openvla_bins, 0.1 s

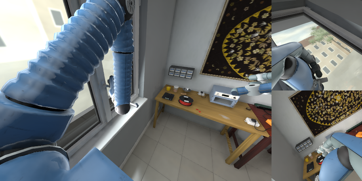R 424 -21 337, -43 3 90, 87 -26 42, 154, tips 26 -17 196, 37 167 198, 7 168 200, -22 168 194. L -180 -40 757, -48 4 88, -1 100 -5, 11, tips 27 -48 201, 40 -88 196, 11 -82 195, -18 -69 90. Camera 1627, 0 -87 -49

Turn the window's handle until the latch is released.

128 128 128 128 128 128 255 128 128 128 128 128 128 128 128 128 128 128 128 128 123 125 140 130 122 0 128 128 128 128 128 128 128 128 128 128 128 128
